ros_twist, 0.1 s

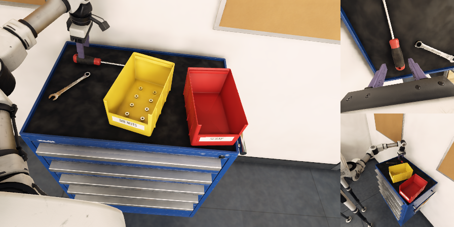R 882 79 64, 0 12 -99, -100 1 0, 59. Camera 178 -222 653, 60 -5 -80, 5 -99 10

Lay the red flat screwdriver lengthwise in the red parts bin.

twist: {linear: {x: -0.007, y: -0.019, z: -0.117}, angular: {x: 0.00, y: 0.00, z: 0.00}}
gripper: {position: 0.059}
